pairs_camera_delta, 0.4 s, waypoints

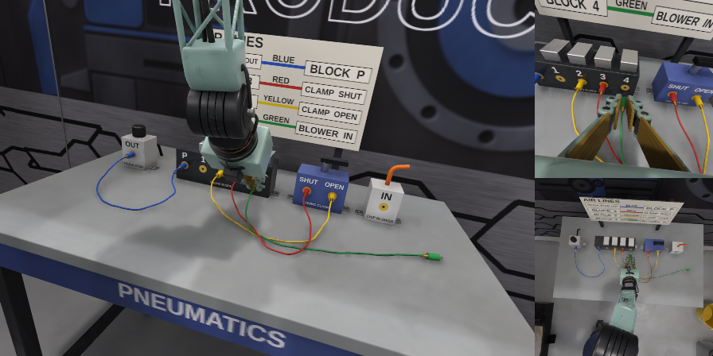R -34 11 776, 12 34 93, 96 20 -19, 13. Camera 1241, 11 -92 -38

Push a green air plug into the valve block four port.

position x=+6 y=-9 z=+22 rotation rx=-0.1 ry=-0.3 rz=-0.2 grip=-13
